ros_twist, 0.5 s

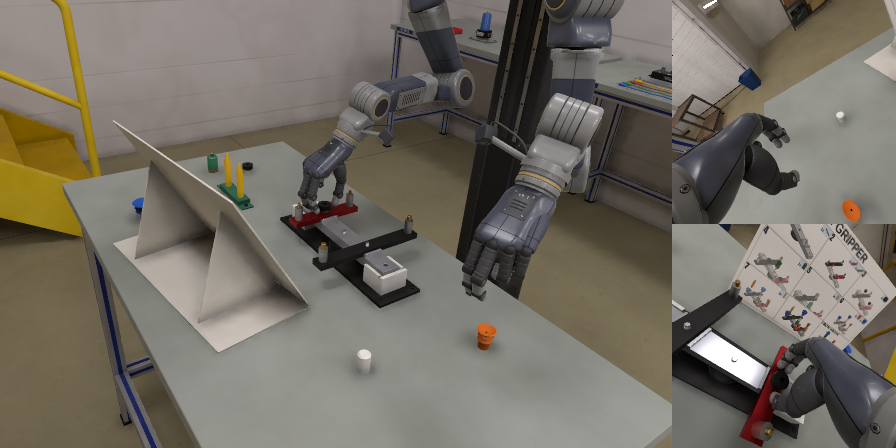R 382 -82 82, 0 0 -100, 100 1 0, 37, tips 14 21 124, 24 73 125, 6 72 125, -10 40 66, -22 40 58. L 421 398 195, 0 0 -100, -97 -24 0, 44, tips 15 -17 124, 23 -76 126, 6 -76 125, -10 -40 66, -21 -39 59. Base. Camera 962 792 635, -50 -71 -50, -83 55 5

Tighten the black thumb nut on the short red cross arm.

right_twist: {linear: {x: 0.001, y: -0.002, z: 0.001}, angular: {x: 0.00, y: 0.00, z: 1.86}}
right_gripper: {position: 0.037}
right_thumb: {thumb_x: 0.000, thumb_y: 0.000, thumb_z: 0.000}
right_index: {index_x: 0.000, index_y: 0.000, index_z: 0.000}
right_middle: {middle_x: 0.000, middle_y: 0.000, middle_z: 0.000}
right_ring: {ring_x: 0.000, ring_y: 0.000, ring_z: 0.000}
right_little: {little_x: 0.002, little_y: -0.002, little_z: 0.002}
left_twist: {linear: {x: 0.000, y: 0.000, z: 0.000}, angular: {x: 0.00, y: 0.00, z: 0.00}}
left_gripper: {position: 0.045}
left_thumb: {thumb_x: 0.000, thumb_y: 0.000, thumb_z: 0.000}
left_index: {index_x: 0.000, index_y: 0.000, index_z: 0.000}
left_middle: {middle_x: 0.000, middle_y: 0.000, middle_z: 0.000}
left_ring: {ring_x: 0.000, ring_y: 0.000, ring_z: 0.000}
left_little: {little_x: 0.000, little_y: 0.000, little_z: 0.000}
cmd_vel: {linear: {x: 0.000, y: 0.000}, angular: {z: 0.000}}
